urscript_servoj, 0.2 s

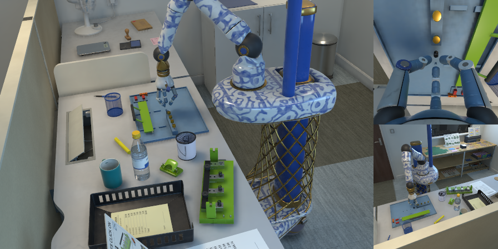R joints 44 44 14 116 -25 23 18, 399 -215 81, -1 1 -100, 88 -48 -1, 19, tips 0 -18 147, 15 9 147, -15 9 147. Torso joints 593. Base. Camera 635 1588 1106, -15 -83 -54, -97 22 -6
servoj([0.7685, 0.7707, 0.2410, 2.0320, -0.4435, 0.4005, 0.3189])
rq_move(220)
set_thumb([0.000, -0.018, 0.147])
set_index([0.015, 0.009, 0.147])
set_middle([-0.015, 0.009, 0.147])
set_torso([0.593])
set_base([0.000, 0.000, 0.0000])

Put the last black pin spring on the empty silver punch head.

servoj([0.7483, 0.7987, 0.2135, 2.0182, -0.4523, 0.3752, 0.3355])
rq_move(221)
set_base([0.000, 0.000, 0.0001])
